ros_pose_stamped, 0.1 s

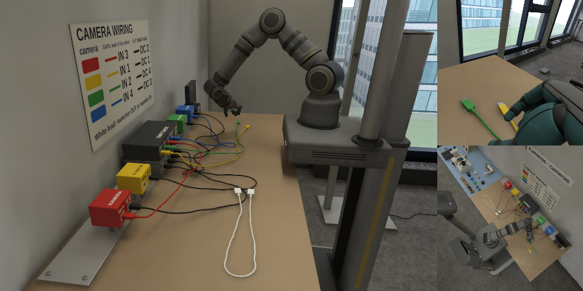R 394 -210 81, 21 -53 -82, -93 -36 -1, 17, tips 13 18 105, 13 60 106, 6 36 62. Base. Camera 272 1054 495, 13 -90 -41, -99 -14 1
pose: {position: {x: 0.3938, y: -0.2096, z: 0.0813}, orientation: {x: 0.787, y: -0.540, z: 0.247, w: 0.166}}
gripper: {position: 0.0173}
thumb: {thumb_x: 0.0128, thumb_y: 0.0183, thumb_z: 0.1047}
index: {index_x: 0.0129, index_y: 0.0600, index_z: 0.1055}
middle: {middle_x: 0.0056, middle_y: 0.0363, middle_z: 0.0623}
base: {forward: 0.0000, left: 0.0000, turn_left: 0.000}

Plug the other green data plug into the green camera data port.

pose: {position: {x: 0.3797, y: -0.2705, z: 0.0570}, orientation: {x: 0.728, y: -0.617, z: 0.230, w: 0.192}}
thumb: {thumb_x: 0.0130, thumb_y: 0.0181, thumb_z: 0.1047}
index: {index_x: 0.0128, index_y: 0.0601, index_z: 0.1055}
middle: {middle_x: 0.0056, middle_y: 0.0360, middle_z: 0.0623}
base: {forward: 0.0002, left: 0.0000, turn_left: 0.000}
